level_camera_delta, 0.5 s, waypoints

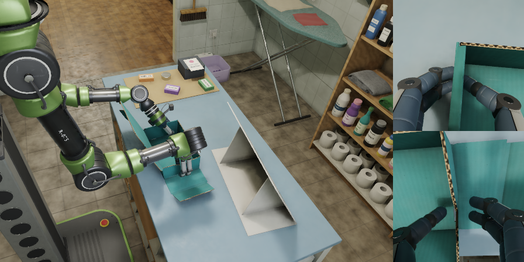R -7 982 811, -4 100 -2, 45 0 -89, 31, tips 0 -25 145, 12 24 146, -12 22 146. L -58 1001 1045, 46 85 26, 43 4 -90, 4, tips 0 10 142, 12 -11 145, -12 -11 145. Base. Camera 1025, 4 69 72, 100 -6 0

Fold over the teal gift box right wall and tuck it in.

R493500495498499504505t500498500i500502500m500503500 L500502500500500500496t500488495i500510496m500512495 B500500500
